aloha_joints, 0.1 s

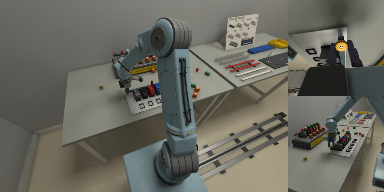R joints 12 33 30 110 -36 51 -77, 523 82 64, 0 0 -100, 100 8 0, 26. Torso joints 452. Base. Head -20 50. Camera 12 158 615, 60 -23 -77, -35 -94 0
[0.208, 0.567, 0.520, 1.924, -0.634, 0.883, -1.342, 0.36, 0.452, 0.000, 0.000, 0.000, -0.358, 0.872]

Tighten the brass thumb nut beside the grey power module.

[0.110, 0.550, 0.399, 1.917, -0.532, 0.860, -0.923, 0.00, 0.452, 0.000, 0.000, 0.000, -0.358, 0.872]
